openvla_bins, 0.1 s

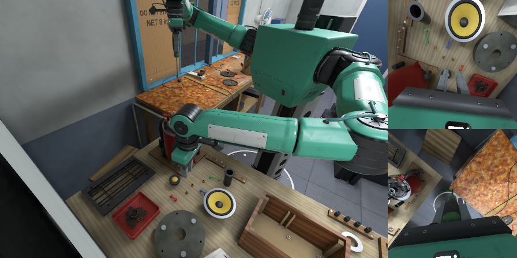R -84 -377 815, -4 79 61, -22 -60 77, 29. L -24 141 591, -4 79 61, -44 53 -72, 21. Base. Camera 602, 4 -79 -61

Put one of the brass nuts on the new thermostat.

128 128 128 128 128 128 0 127 141 137 128 127 127 55 128 128 128
